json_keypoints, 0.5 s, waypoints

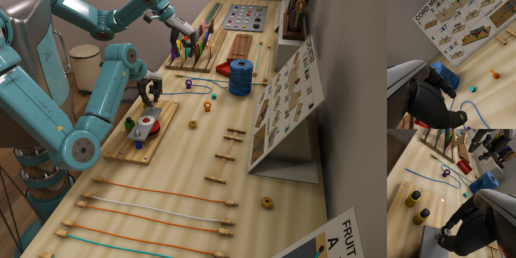R 399 0 99, 0 0 -100, 76 65 0, 6, tips 16 33 124, 16 63 125, 7 45 63. L 536 180 175, 0 0 -100, -95 30 0, 17, tips 15 -25 124, 15 -69 126, 7 -44 74. Base. Camera 376 -909 643, 14 79 -59, 98 -18 -1
{"right": {"points": [398.8, 0.2, 219.3, 389.3, -8.3, 99.2, 409.3, 8.6, 99.3], "thumb": [16.2, 32.9, 123.9], "index": [16.2, 63.2, 125.1], "middle": [6.8, 45.2, 62.9]}, "left": {"points": [536.3, 180.8, 294.6, 518.7, 185.8, 174.6, 553.9, 174.8, 174.6], "thumb": [15.2, -24.5, 124.3], "index": [15.2, -68.9, 125.8], "middle": [6.5, -43.8, 73.9]}, "base": [0.0, 0.0, 0.000]}

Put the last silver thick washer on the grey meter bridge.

{"right": {"points": [399.7, -0.5, 213.8, 392.4, -6.6, 93.7, 407.7, 6.3, 93.8], "thumb": [17.3, 43.0, 120.8], "index": [17.4, 52.8, 122.0], "middle": [6.8, 44.3, 62.9]}, "left": {"points": [537.0, 180.4, 294.6, 519.0, 185.9, 174.7, 553.6, 174.7, 174.5], "thumb": [15.5, -25.1, 124.3], "index": [15.1, -68.7, 125.7], "middle": [6.5, -43.9, 74.1]}}
